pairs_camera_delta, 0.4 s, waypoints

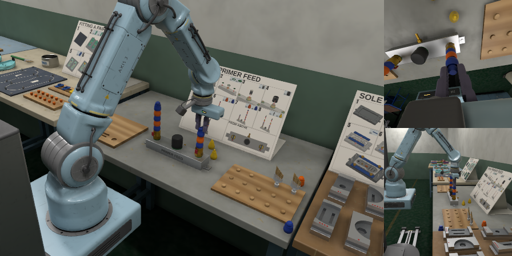R 26 -6 1093, -7 88 48, 83 31 -46, 17. Base. Camera 662, 7 -88 -47

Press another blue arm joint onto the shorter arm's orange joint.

position x=-1 y=+9 z=+4 rotation rx=-0.1 ry=-0.2 rz=+0.2 grip=-9 | base forward=+0 left=+0 turn_left=+0.0
